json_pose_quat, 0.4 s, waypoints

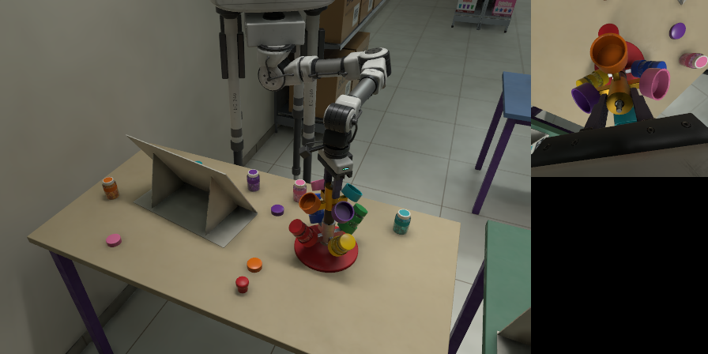R 749 102 235, 1 0 -100, -97 -26 -1, 38. Base. Camera 1608 -149 926, -80 6 -59, 9 100 -2
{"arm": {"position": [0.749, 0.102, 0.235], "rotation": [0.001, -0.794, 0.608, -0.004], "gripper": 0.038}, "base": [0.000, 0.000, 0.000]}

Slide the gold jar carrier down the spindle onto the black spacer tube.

{"arm": {"position": [0.748, 0.103, 0.234], "rotation": [0.001, -0.794, 0.607, -0.003], "gripper": 0.054}}
